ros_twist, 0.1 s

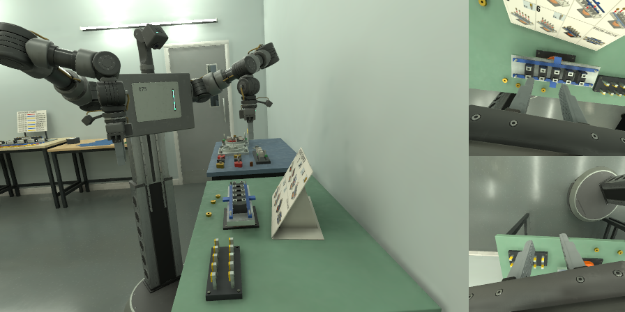R 450 -268 362, 0 0 -100, -94 35 0, 42. L 451 273 361, 0 0 -100, 75 -66 0, 42. Base. Camera 1350 -478 552, -79 57 -23, 60 80 -6

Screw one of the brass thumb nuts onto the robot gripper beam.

right_twist: {linear: {x: 0.000, y: 0.000, z: 0.000}, angular: {x: 0.00, y: 0.00, z: 0.00}}
right_gripper: {position: 0.042}
left_twist: {linear: {x: 0.000, y: 0.000, z: 0.000}, angular: {x: 0.00, y: 0.00, z: 0.00}}
left_gripper: {position: 0.042}
cmd_vel: {linear: {x: 0.000, y: 0.000}, angular: {z: 0.62}}
